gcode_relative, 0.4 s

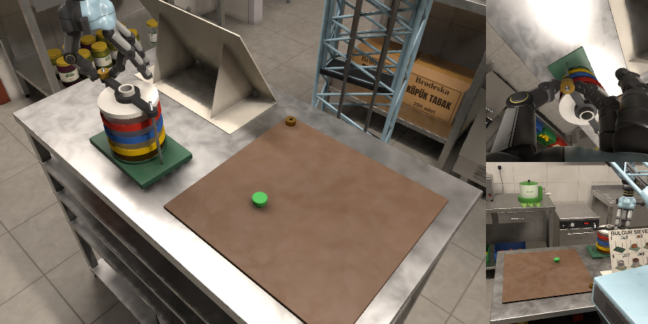R 795 -344 196, 0 1 -100, -71 70 1, 21, tips 0 -23 175, 30 95 176, 0 21 177, -30 99 175. Base. Camera 1326 393 718, -60 -40 -69, -55 84 -1

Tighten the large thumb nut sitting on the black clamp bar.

G91 G1 X0.0 Y0.0 Z0.0 A0.0 B-0.1 C-0.6 S7.9
M100 (thumb) 0.0 -18.9 8.6
M100 (middle) 0.0 25.3 12.9
